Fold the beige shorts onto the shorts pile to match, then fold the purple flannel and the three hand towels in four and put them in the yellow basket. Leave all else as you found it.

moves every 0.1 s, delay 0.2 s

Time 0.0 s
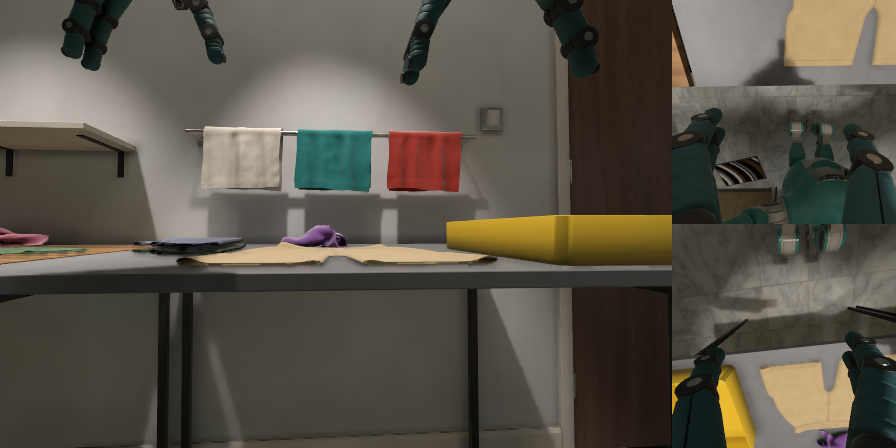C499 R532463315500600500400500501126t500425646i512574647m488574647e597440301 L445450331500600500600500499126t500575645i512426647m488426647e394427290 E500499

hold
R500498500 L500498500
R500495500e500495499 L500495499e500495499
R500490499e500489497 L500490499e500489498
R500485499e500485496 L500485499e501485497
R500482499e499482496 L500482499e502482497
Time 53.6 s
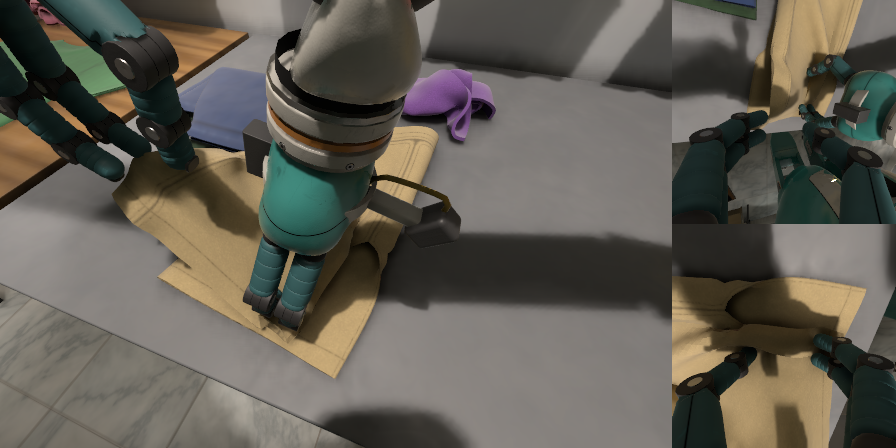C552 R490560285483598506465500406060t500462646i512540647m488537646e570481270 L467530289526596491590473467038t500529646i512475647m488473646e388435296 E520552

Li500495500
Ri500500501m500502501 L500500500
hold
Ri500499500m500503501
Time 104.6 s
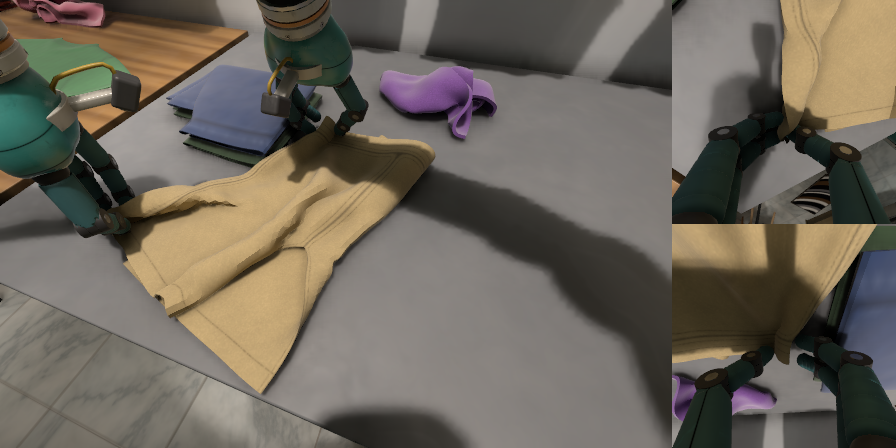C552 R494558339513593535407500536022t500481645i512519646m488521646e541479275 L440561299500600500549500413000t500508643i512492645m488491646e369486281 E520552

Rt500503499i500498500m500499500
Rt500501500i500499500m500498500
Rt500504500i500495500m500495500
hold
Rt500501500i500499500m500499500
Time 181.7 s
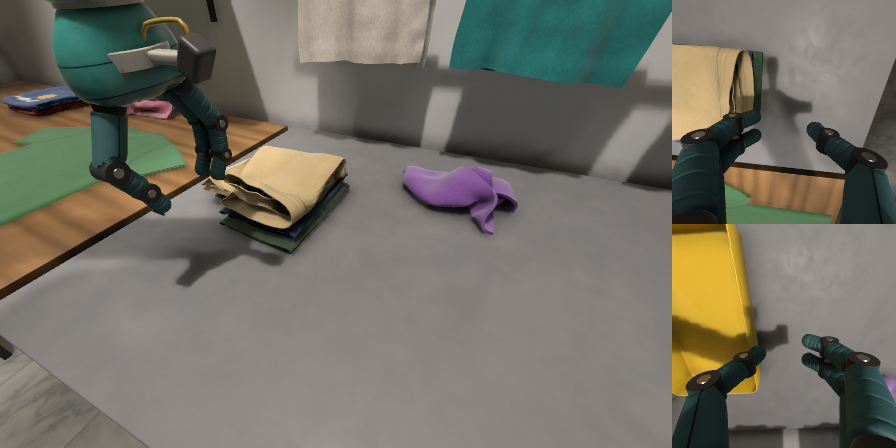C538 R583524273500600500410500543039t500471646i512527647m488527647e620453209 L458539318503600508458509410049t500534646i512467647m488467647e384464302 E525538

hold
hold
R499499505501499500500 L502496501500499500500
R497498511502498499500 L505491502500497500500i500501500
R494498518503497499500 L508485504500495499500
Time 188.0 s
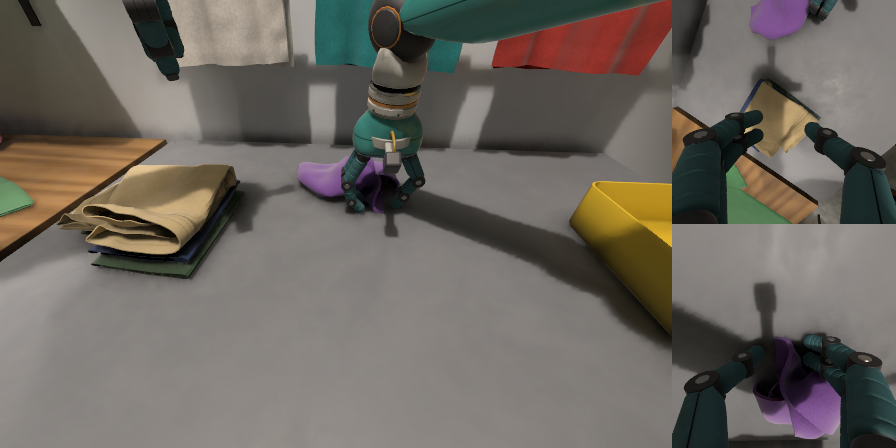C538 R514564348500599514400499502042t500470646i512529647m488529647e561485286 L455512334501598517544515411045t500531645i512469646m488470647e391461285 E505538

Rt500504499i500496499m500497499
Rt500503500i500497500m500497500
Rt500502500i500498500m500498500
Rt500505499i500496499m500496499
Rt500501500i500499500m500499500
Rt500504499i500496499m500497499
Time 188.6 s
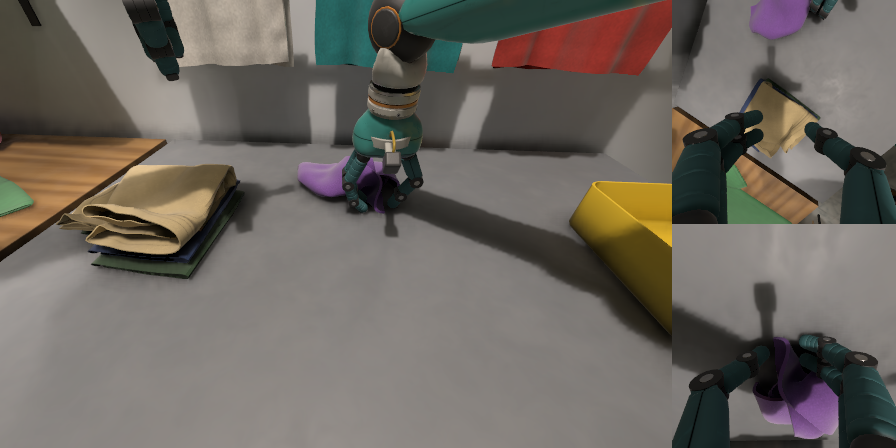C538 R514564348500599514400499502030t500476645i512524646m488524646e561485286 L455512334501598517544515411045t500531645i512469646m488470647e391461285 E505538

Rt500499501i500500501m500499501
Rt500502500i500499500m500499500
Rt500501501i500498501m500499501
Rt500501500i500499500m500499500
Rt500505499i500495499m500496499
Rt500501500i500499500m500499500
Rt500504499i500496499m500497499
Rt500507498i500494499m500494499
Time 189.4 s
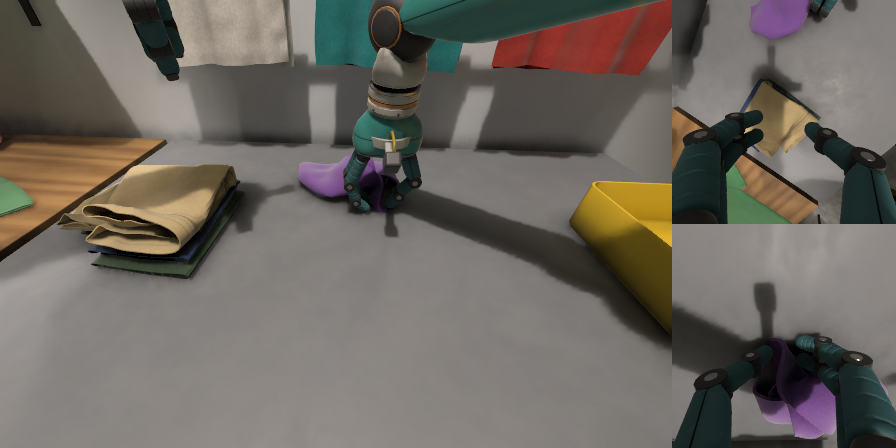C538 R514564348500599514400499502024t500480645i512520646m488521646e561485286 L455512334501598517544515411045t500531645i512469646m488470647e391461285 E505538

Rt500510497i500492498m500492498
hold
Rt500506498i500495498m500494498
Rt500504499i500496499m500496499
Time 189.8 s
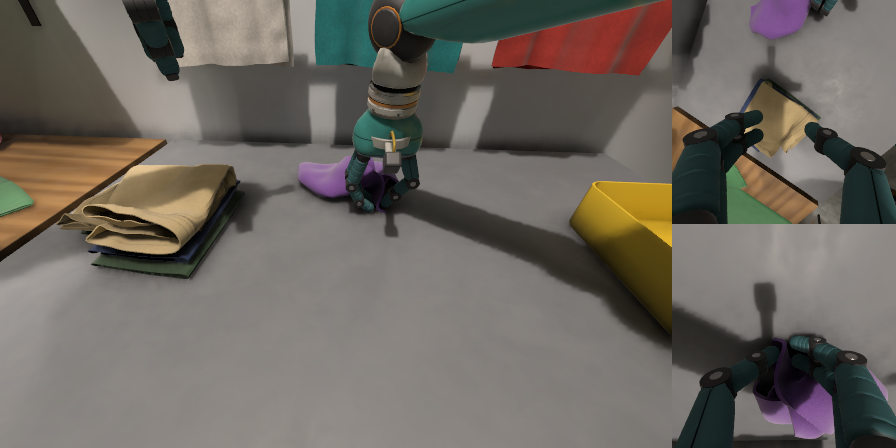C538 R514564348500599514400499502008t500488643i512513645m488514645e561485286 L455512334501598517544515411045t500531645i512469646m488470647e391461285 E505538

Rm500496500
Rt500503500i500497500m500497500
Ri500496499
Rt500504499m500496499
Rt500505499i500495499
Rt500505498m500495499
hold
Ri500495498m500494498
Rt500506498
Ri500495498
hold
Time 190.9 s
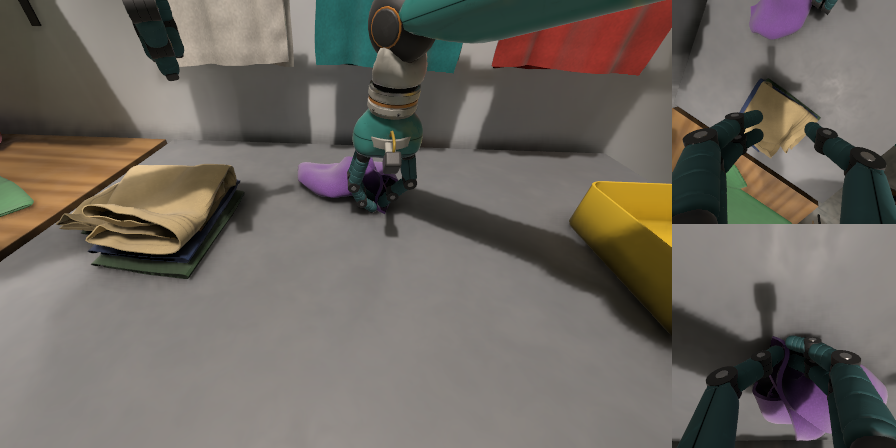C538 R514564348500599514400499502001t500492644i512510645m488510645e561485286 L455512334501598517544515411045t500531645i512469646m488470647e391461285 E505538

Ri500494498
hold
Rm500494498
R500499500
R500495500t500507497
R500489500
R500482500501500499500
R501476500502500499500
R501470500502500500500e511479502
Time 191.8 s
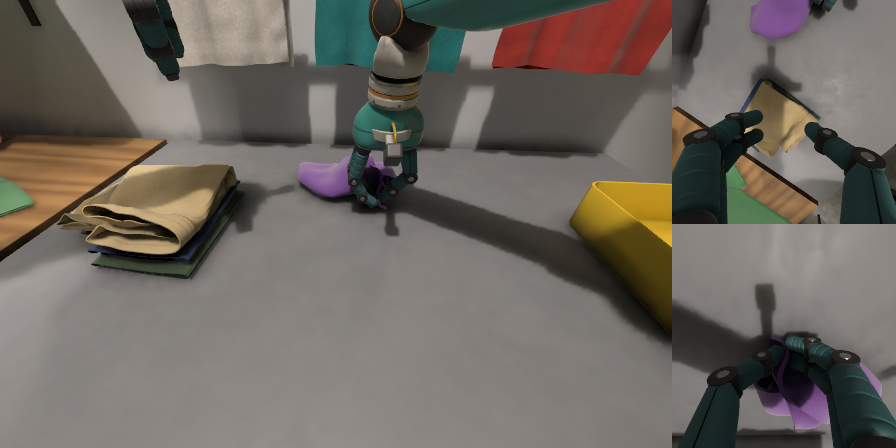C538 R514561348500599514400500502001t500492644i512510645m488510645e562484286 L455512334501598517544515411045t500531645i512469646m488470647e391461285 E505538

R500466499503500500500e511476502
R500466498
R501466497502500500500
R501466497503500500500 L500500500
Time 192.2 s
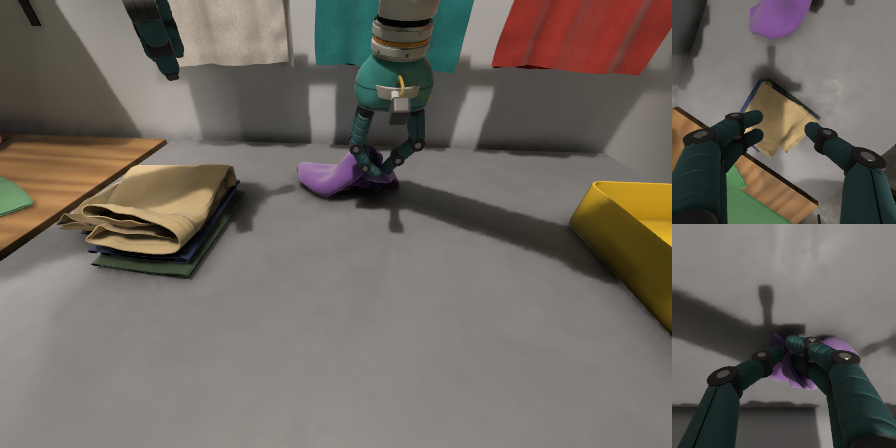C538 R514547348501598518400500502001t500492644i512509645m488510645e567475287 L455512334501598517544515411045t500531645i512469646m488470647e391461285 E505538

R501466497504500500500
R501466495504500500500
R502466493504500500500
R502467491504500500500e512477496
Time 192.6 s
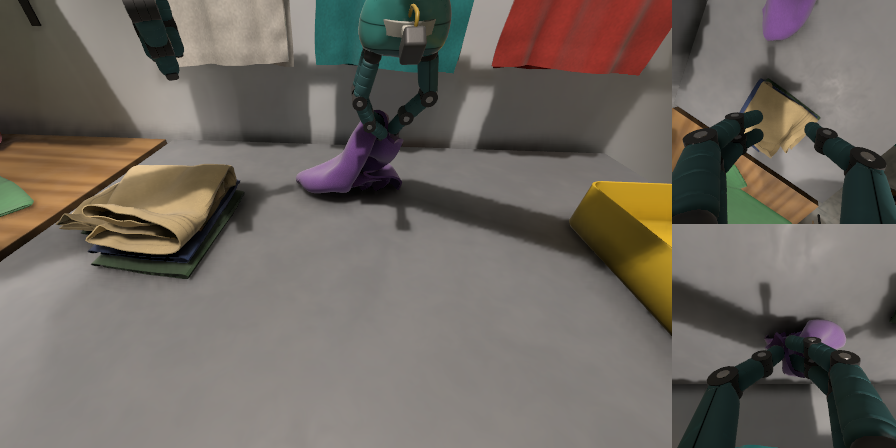C538 R515532346501597524400500502001t500492644i512509645m488510645e572467286 L455512334501598517544515411045t500531645i512469646m488470647e391461285 E505538

R502467489504500499500
R503467488504500500500
R503468488504500500500
R503468488504500500500
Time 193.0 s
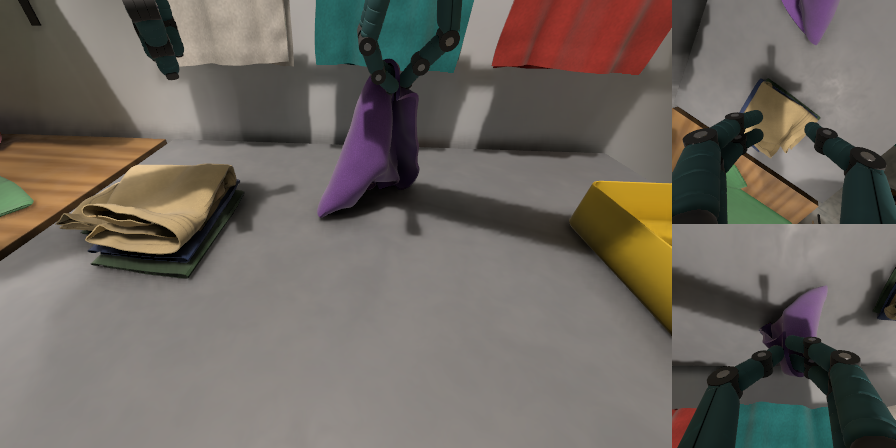C538 R516517342501595530400501502001t500492644i512509645m488510645e577457285 L455512334501598517544515411045t500531645i512469646m488470647e391461285 E505538

R503467488504500500500
R504468488505500500500
R503468489506500500500
R504469489507500499500e509480490
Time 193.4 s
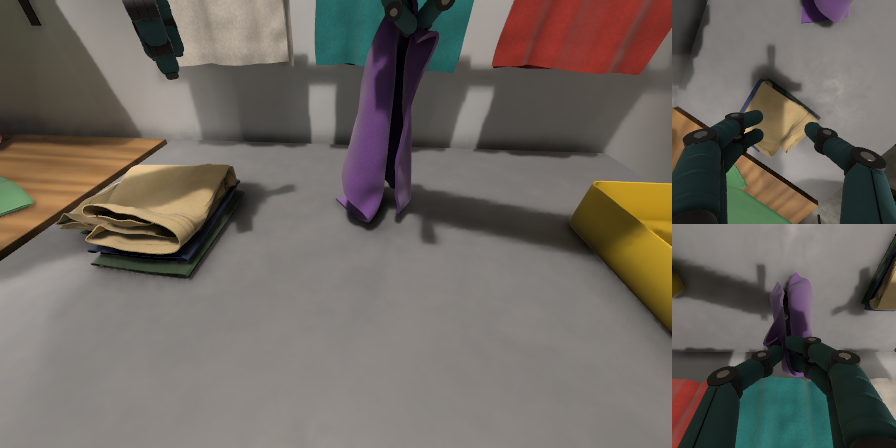C538 R517502337501593537400500502001t500492644i512509645m488510645e583450282 L455511334502598517544515411045t500531645i512469646m488470647e391461285 E505538

R503468488507500500500
R503468487507500500500
R505470487507500500500
R504472489507500500500
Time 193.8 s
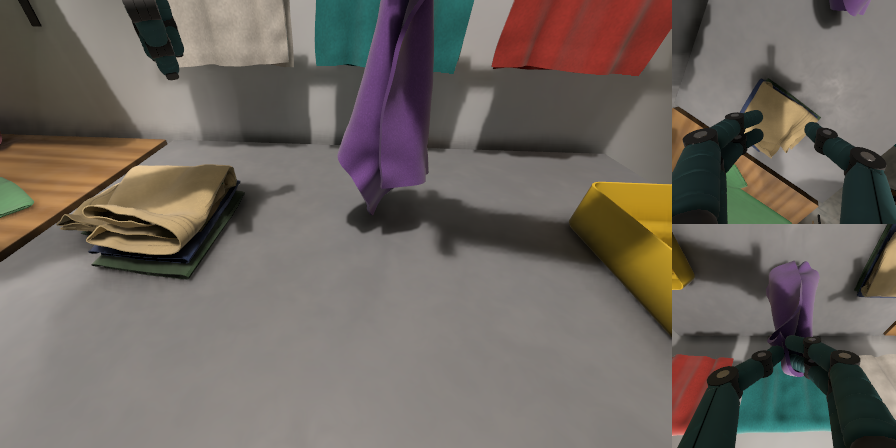C538 R519488332501588547400500502001t500492644i512509645m488510645e587442277 L455512334501598517544515411045t500531645i512469646m488470647e391461285 E505538

R503475490506500500500
R502481492504500499500
R502488494503500500500
R501494497
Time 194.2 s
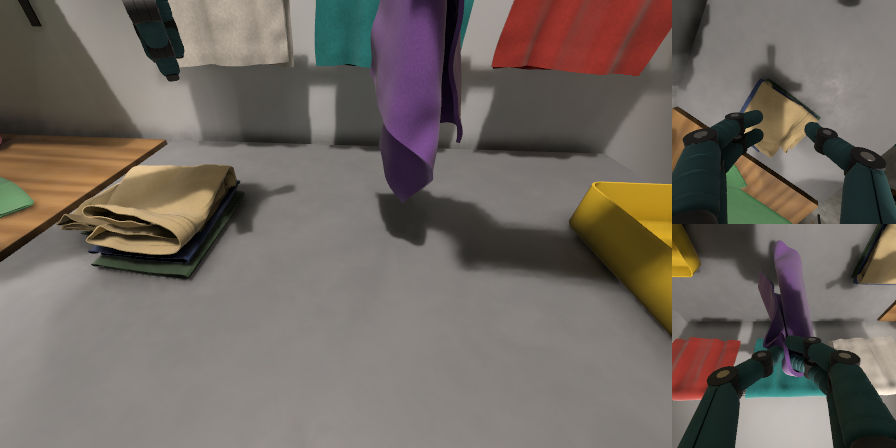C538 R520477327501584555400500501001t500492644i512509645m488510645e591436273 L455512334501598517544515411045t500531645i512469646m488470647e391461285 E505538

hold
hold
hold
hold
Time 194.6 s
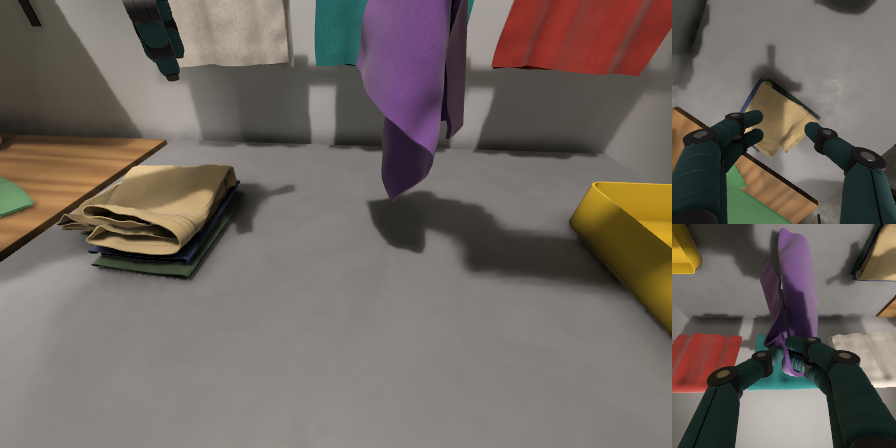C538 R521474326501582557400500501001t500492644i512509645m488510645e591434272 L455512334501598517544515411045t500531645i512469646m488470647e391461285 E505538

hold
hold
E496490
E488466
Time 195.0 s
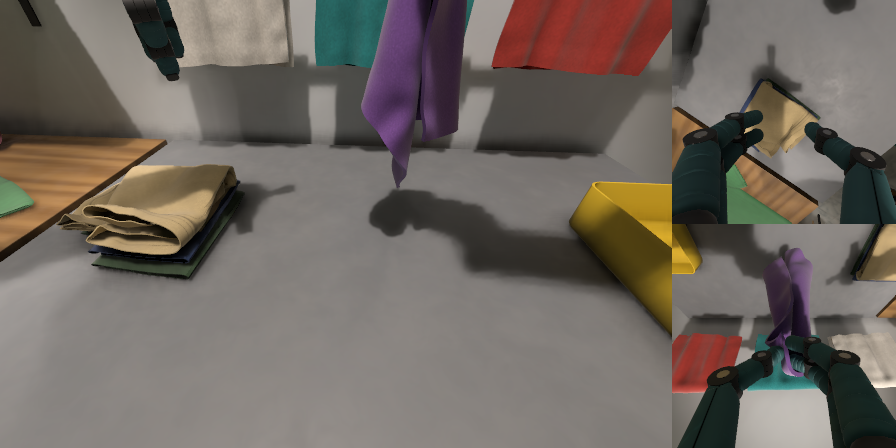C538 R521474326501582557400500501001t500492644i512509645m488510645e591434272 L455512334501598517544515411045t500531645i512469646m488470647e391461285 E505538

E478437
E472419
E473423
E482447
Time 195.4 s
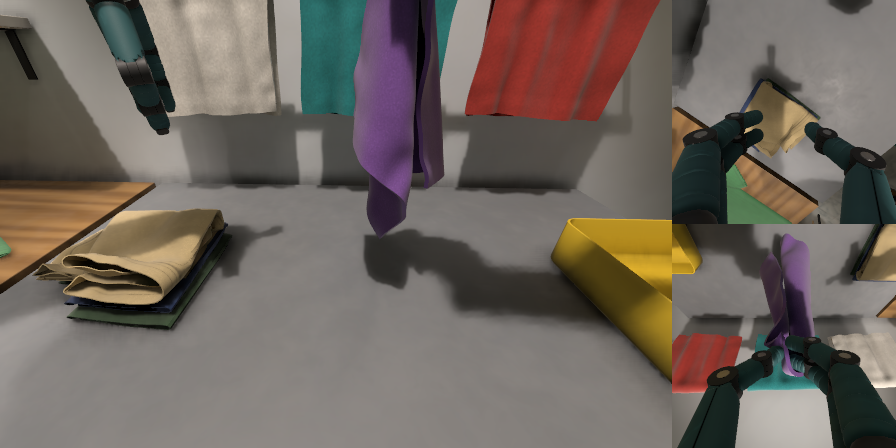C529 R515477326497582557400500495001t500492644i512509645m488510645e589437277 L449515331500598517549515414045t500531645i512469646m488470647e388464278 E502528

hold
hold
hold
hold
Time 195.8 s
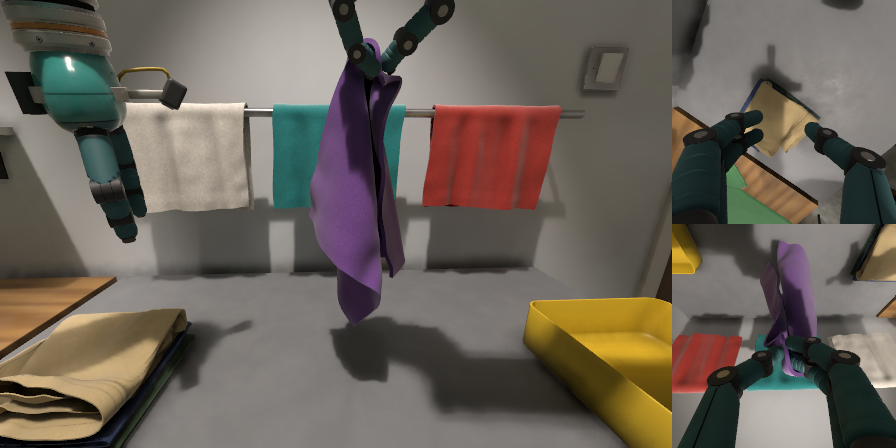C516 R507482327493582557401500488001t500492644i512509645m488510645e585442284 L441519326499598517556515418045t500531645i512469646m488470647e384469269 E497515

hold
hold
hold
hold
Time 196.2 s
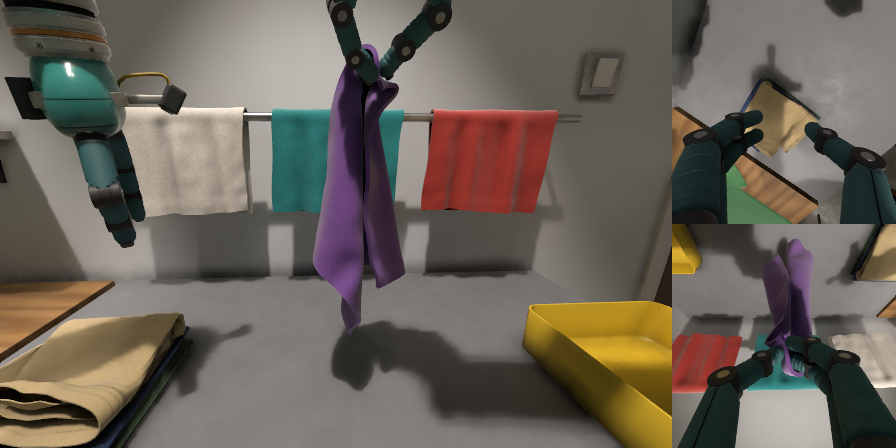C515 R507482327493582557401500487001t500492644i512509645m488510645e585442284 L441519326499598517556515418045t500531645i512469646m488470647e384469268 E497515

hold
hold
hold
hold
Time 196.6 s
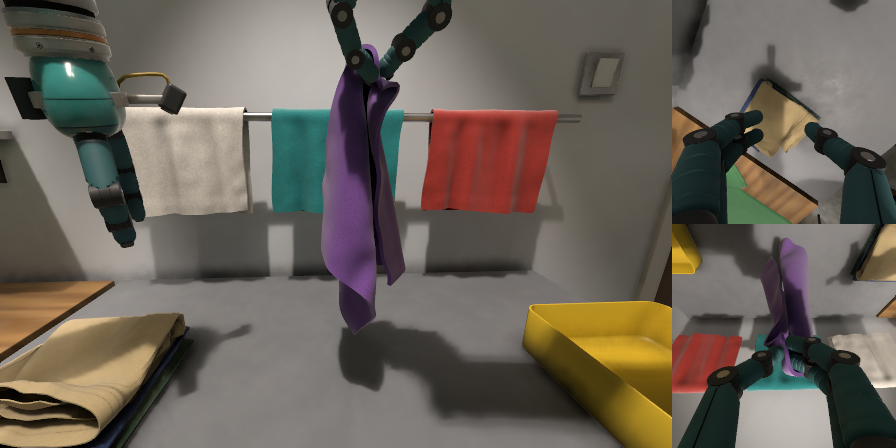C515 R507482327493582557401500487001t500492644i512509645m488510645e585442284 L441519326499598517556515418045t500531645i512469646m488470647e384469268 E497515

hold
hold
hold
hold
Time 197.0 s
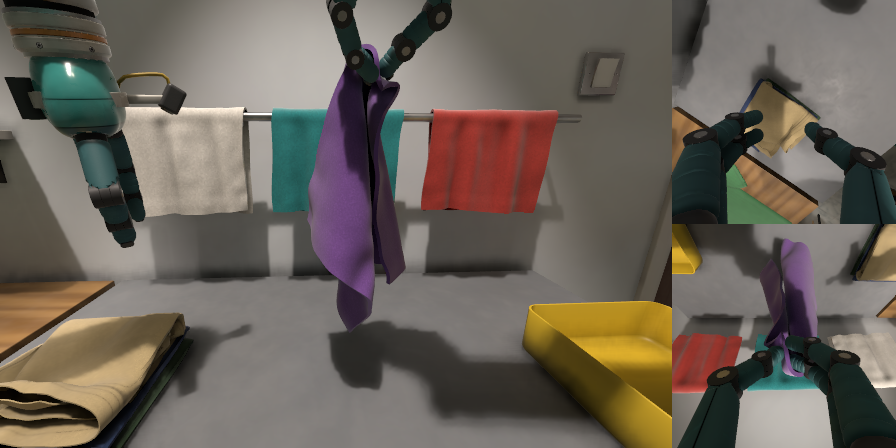C515 R507482327493582557401500487001t500492644i512509645m488510645e585442284 L441519326499598517556515418045t500531645i512469646m488470647e384469268 E497515

hold
hold
hold
hold
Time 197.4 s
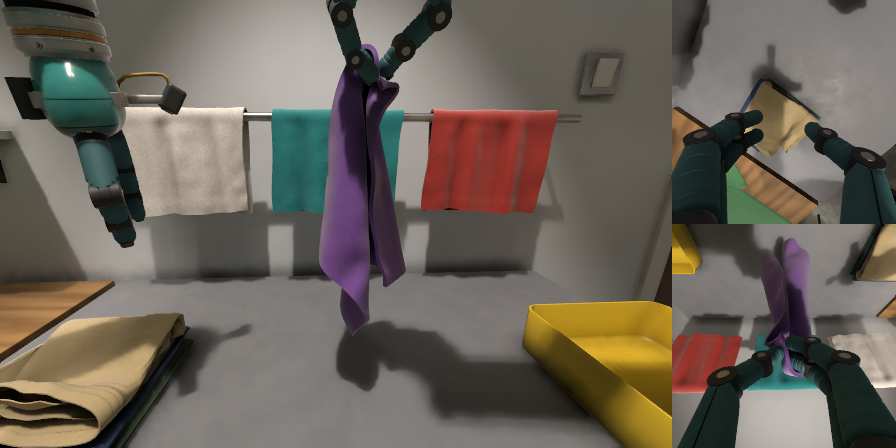C515 R507482327493582557401500487001t500492644i512509645m488510645e585442284 L441519326499598517556515418045t500531645i512469646m488470647e384469268 E497515

hold
hold
hold
hold
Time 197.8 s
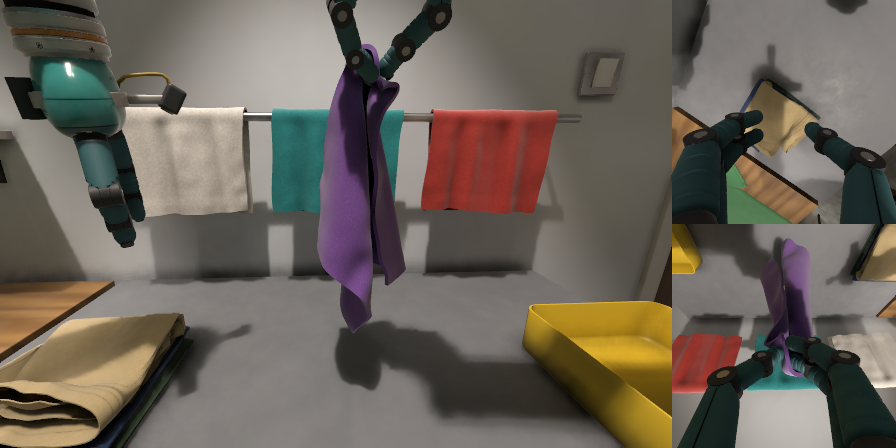C515 R507482327493582557401500487001t500492644i512509645m488510645e585442284 L441519326499598517556515418045t500531645i512469646m488470647e384469268 E497515

hold
hold
hold
hold
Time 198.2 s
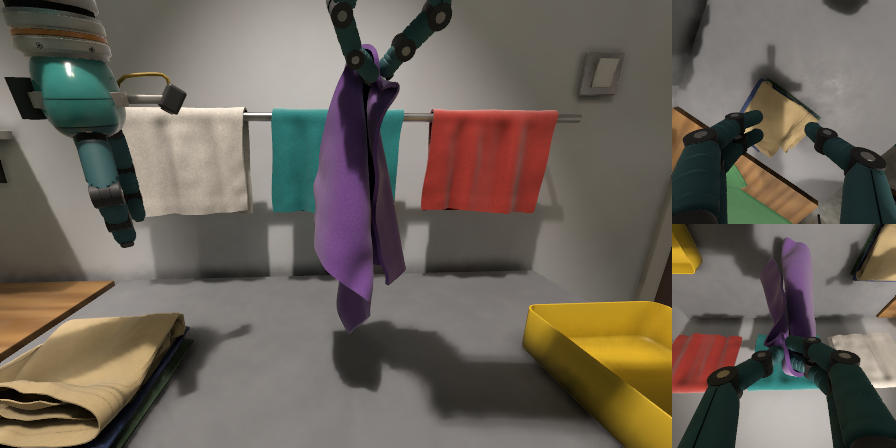C515 R507482327493582557401500487001t500492644i512509645m488510645e585442284 L441519326499598517556515418045t500531645i512469646m488470647e384469268 E497515

hold
hold
hold
hold
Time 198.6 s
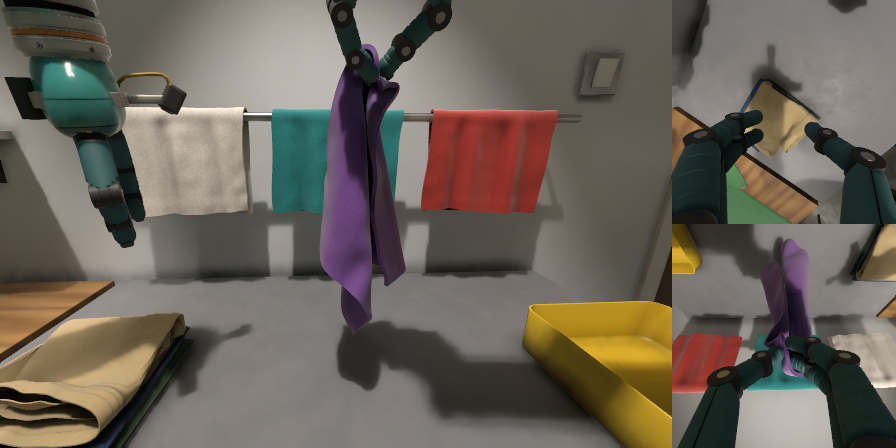C515 R507482327493582557401500487001t500492644i512509645m488510645e585442284 L441519326499598517556515418045t500531645i512469646m488470647e384469268 E497515

hold
hold
hold
hold
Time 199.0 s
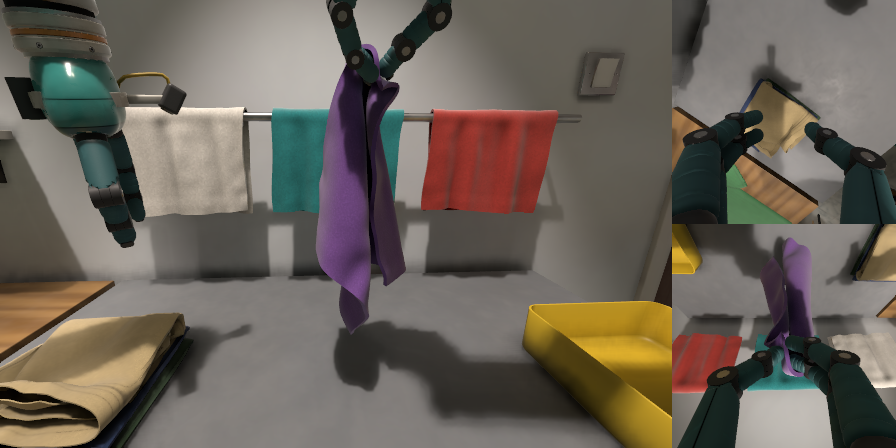C515 R507482327493582557401500487001t500492644i512509645m488510645e585442284 L441519326499598517556515418045t500531645i512469646m488470647e384469268 E497515

hold
hold
hold
hold
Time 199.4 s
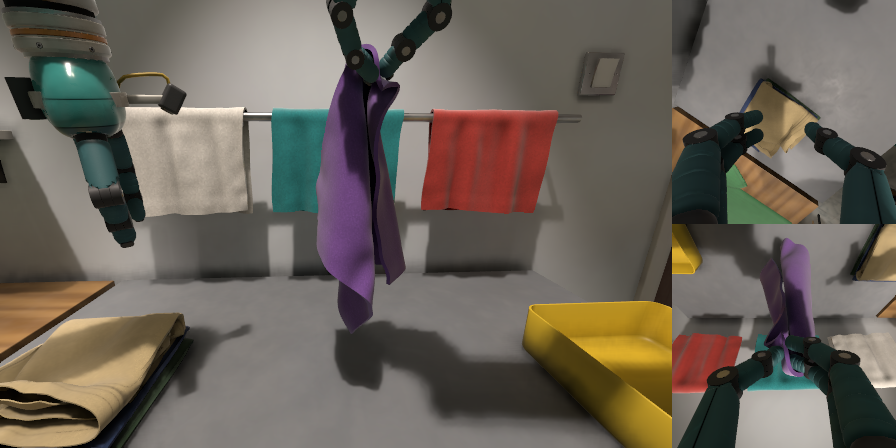C515 R507482327493582557401500487001t500492644i512509645m488510645e585442284 L441519326499598517556515418045t500531645i512469646m488470647e384469268 E497515

hold
hold
hold
hold
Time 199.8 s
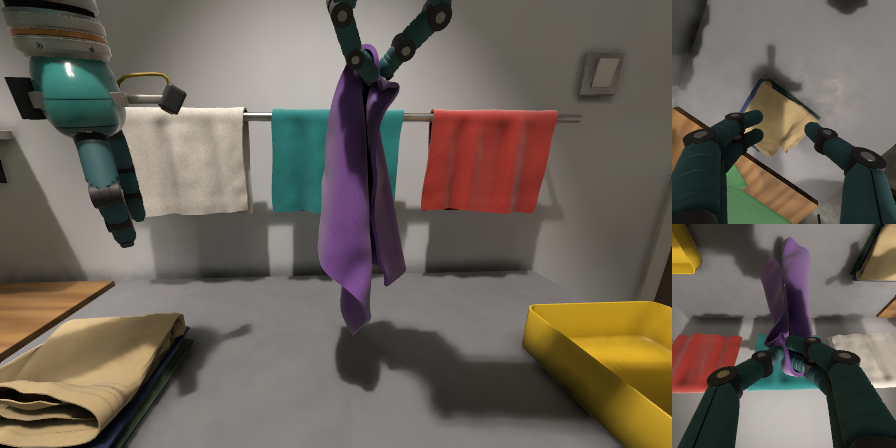C515 R507482327493582557401500487001t500492644i512509645m488510645e585442284 L441519326499598517556515418045t500531645i512469646m488470647e384469268 E497515

hold
hold
hold
hold
